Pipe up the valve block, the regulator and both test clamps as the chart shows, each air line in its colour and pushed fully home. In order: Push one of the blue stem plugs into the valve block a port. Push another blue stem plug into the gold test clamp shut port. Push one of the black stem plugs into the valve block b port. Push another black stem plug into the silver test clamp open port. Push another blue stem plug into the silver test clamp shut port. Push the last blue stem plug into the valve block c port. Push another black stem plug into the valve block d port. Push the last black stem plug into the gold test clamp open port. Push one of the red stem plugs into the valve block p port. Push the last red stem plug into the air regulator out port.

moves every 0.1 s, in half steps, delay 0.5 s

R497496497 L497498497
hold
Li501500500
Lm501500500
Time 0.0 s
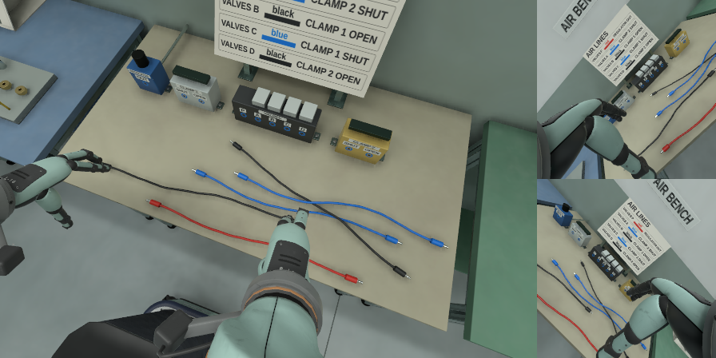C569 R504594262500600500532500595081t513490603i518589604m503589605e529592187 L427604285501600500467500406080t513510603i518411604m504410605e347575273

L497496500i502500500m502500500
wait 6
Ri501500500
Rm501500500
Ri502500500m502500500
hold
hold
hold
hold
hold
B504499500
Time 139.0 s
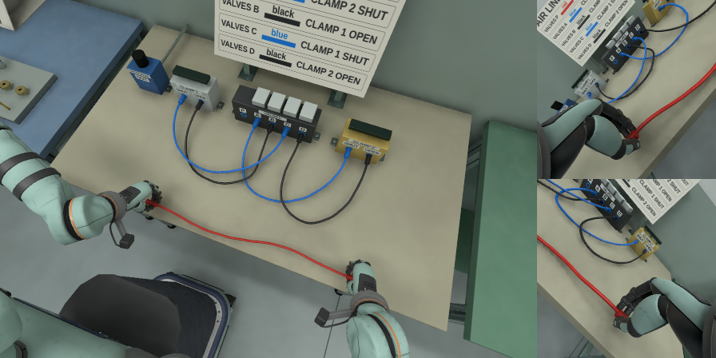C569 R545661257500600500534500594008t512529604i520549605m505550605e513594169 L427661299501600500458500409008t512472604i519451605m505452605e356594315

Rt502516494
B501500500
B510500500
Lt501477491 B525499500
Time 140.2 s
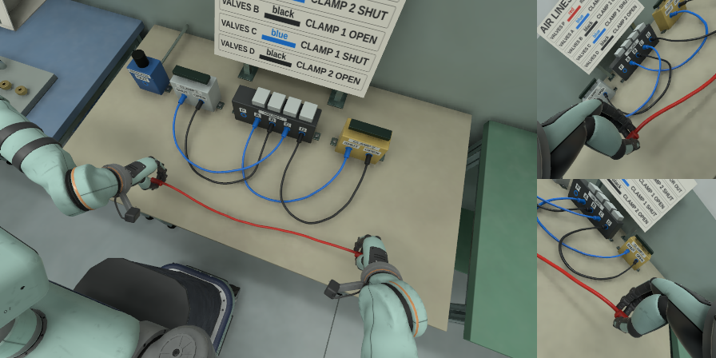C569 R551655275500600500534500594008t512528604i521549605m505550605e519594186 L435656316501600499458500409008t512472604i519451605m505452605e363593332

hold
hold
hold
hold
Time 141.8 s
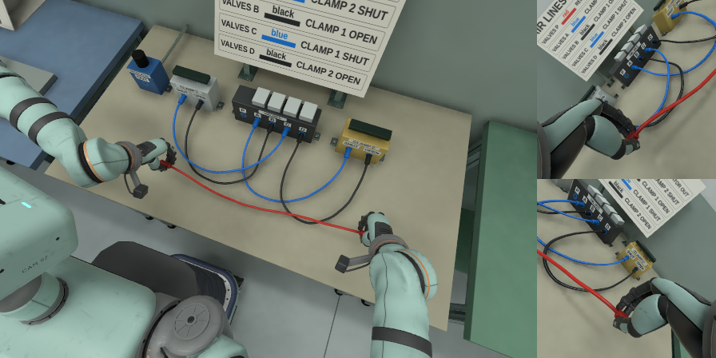C569 R552654281500600500521500598008t512528604i521549605m505550605e523597190 L436654322500600500448500415008t512472604i519451605m505452605e358597338

R429492555501466501500 L464492546501532499500
R428496559501466501500 L463492550500534500500
R425498562500466500500t503517494 L463494550500534500500
R426500565500468500500t503516495 L463498550500530500500
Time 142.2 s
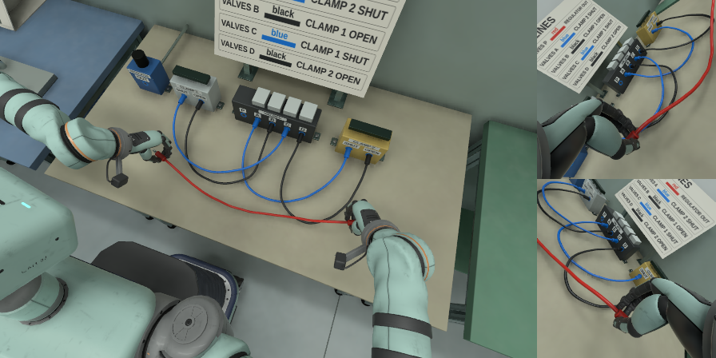C569 R543652288500600500495500600008t512528604i521549605m505550605e529600196 L432652328500600499428500431008t512472604i519451605m505452605e344606340

R426498565501468501500 L463500550500530500500
R426496565501468501500 L463500550500530500500
R427498563503470500500t502516494 L464500549501530501500
R427502563503470500500e510530603 L466504547501530501500
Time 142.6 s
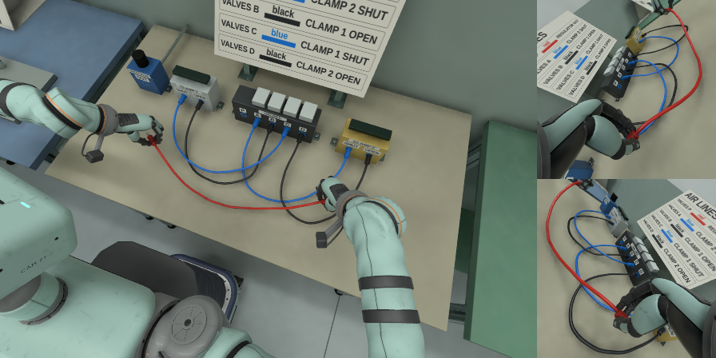C569 R527652301500600500469501595008t512529604i521549605m505550605e537605209 L424651339501600499413500451008t512472604i519451605m505452605e329613337

R428502565500468500500t502518493i497490496m499492496e500524608 L466506547500530500500
R427506563500468500500t503520492i497488496m499491496 L464506549500532500500
R427508563503468500500t503522490i497487495m499490495 L463508550503532500500
R431512559503466500500 L467510549503532500500
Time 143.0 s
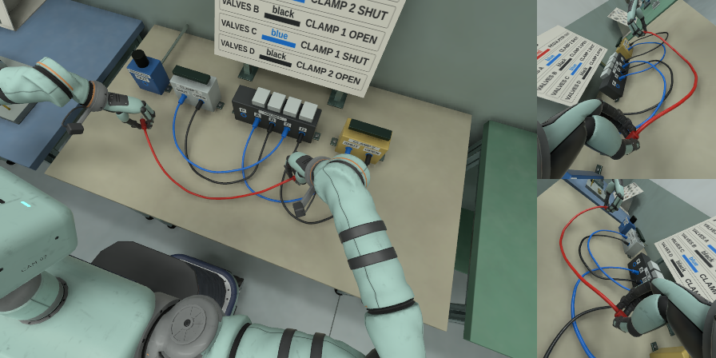C569 R511652316500600499446501584008t513529605i521549605m505550605e543613229 L417652351501600499404500473008t512472604i519451605m506452605e322618334

R435514555501466501500t503524490m500489495 L471512544500534500500
R442516550501466501500 L475516540500534500500
R450516544503466500500 L478518537501532501500
R462516533501470499500 L482516529501526501500
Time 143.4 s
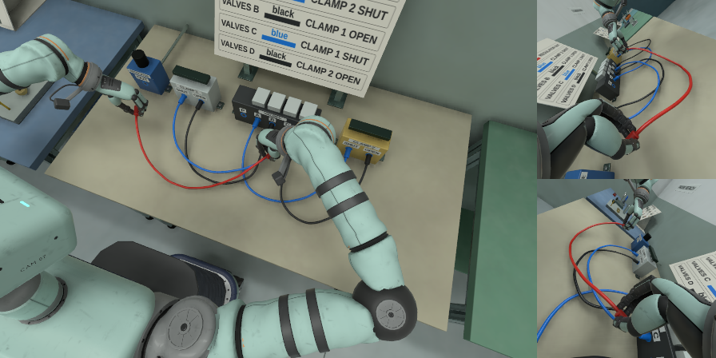C569 R495654331500600499427501569008t513529604i520549605m505549605e542618253 L409653362500600499400500497008t511472604i519451605m506452605e320623334

R474514525501478499500 L487514521501522501500i500510496
R480516520501488501500 L492518515
R484520515 L495520512
R492514509 L497514506i498508497
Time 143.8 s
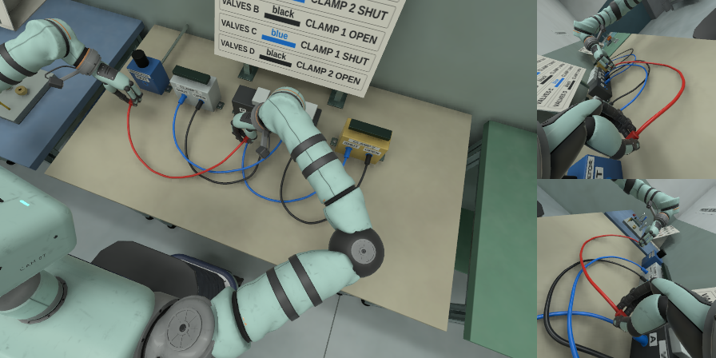C569 R481658343500600499412500547007t513529604i520549606m505549605e534624272 L403657373501600498403501523008t511472604i519451605m506452605e324627337

R497508503t501517494i498490497m500492497 L500508503t501480492i498505498m499511495
Lt501484495i498504499m499509496
R500500497 L500498497
Rt501517494 L498496496500502500500i499506498
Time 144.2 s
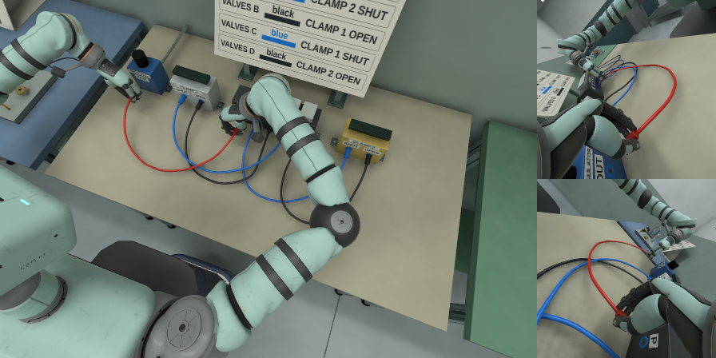C569 R475662349500600499406500533007t513529604i520549606m505549605e529628279 L400662378500600499406500535008t511472604i521452605m506452605e327630338

Rt501515495i498491497m499493497 Lt501485494
Rt501514495
Ri499492497
Rt501513496m500494498
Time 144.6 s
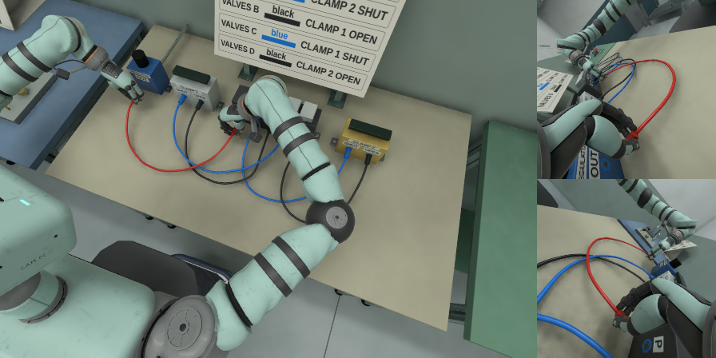C569 R474664350500600500406500534008t513529605i520549606m506549605e529629280 L400664379500600499406500535008t511472604i521451605m505452605e328631339

hold
R503496497 L503498497
R504498496
hold
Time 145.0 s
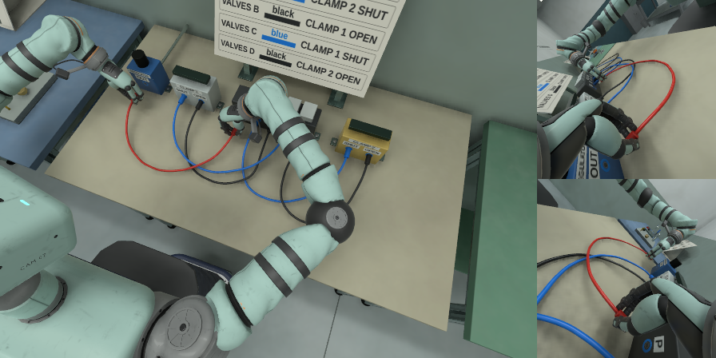C569 R474664350500600500406500534008t513529605i520549606m505549605e529629280 L400664379500600499407500536008t511472604i521451605m505452605e328631339

hold
Rt501512497i498494498 L500496497t502485495
Rm499495498
R502496504500498500500 L503496503500502500500
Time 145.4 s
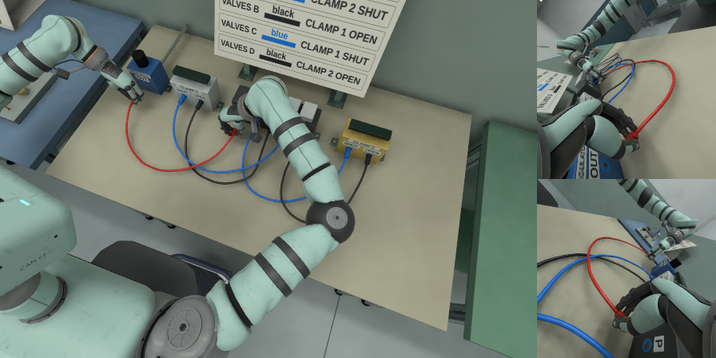C569 R475664350500600500406500534008t513528605i521549606m506549606e529629279 L400664379500600499407500536008t511472604i521451605m505452605e328631339

R505496515500494500500t501511497 L508496515500506500500
R507498522500492500500t501510497i499494498m500496498 L510498522500506500500
R507498522 L510498522500504500500t502483494i498507497m500510495
R505498515500498500500 L508498518t502481493i498508497m499511494
